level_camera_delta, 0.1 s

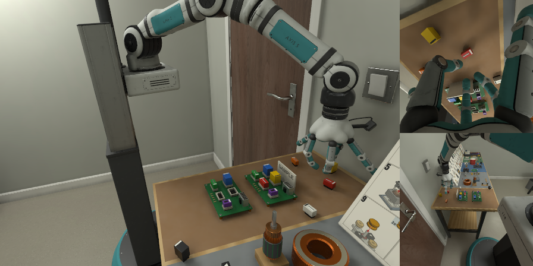R 335 376 564, -1 100 1, -84 -1 -54, 34, tips 0 -25 146, 111 -36 131, 15 20 147, -14 20 146, -113 -37 129. Base. Camera 458, -3 40 92, 100 8 0

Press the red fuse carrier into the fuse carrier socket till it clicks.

R512516502499506499501t500500500i502499498m500500500r500500500l500500500 B500500500
